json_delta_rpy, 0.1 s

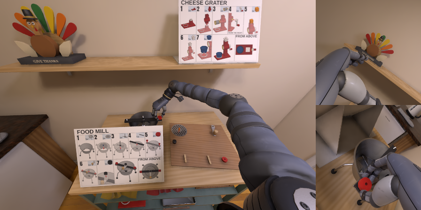R 606 -245 176, 0 -1 -100, -1 100 -1, 21, tips 13 27 124, 25 64 126, 6 63 125, -10 40 59, -21 40 54. L 372 328 550, 59 -80 -10, -78 -53 -34, 96, tips 15 12 123, 21 -106 124, 4 -106 125, -13 -107 122, -28 -104 102. Base. Camera 130 -35 646, 75 -31 -58, -39 -92 0

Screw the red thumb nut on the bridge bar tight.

{"right": {"position": {"x": -0.2, "y": 0.5, "z": 0.0}, "rotation": {"roll": -0.1, "pitch": -0.3, "yaw": -10.5}, "grip": 0.07, "thumb": {"thumb_x": 0.6, "thumb_y": 1.5, "thumb_z": -1.1}, "index": {"index_x": 0.0, "index_y": 0.2, "index_z": -0.9}}}
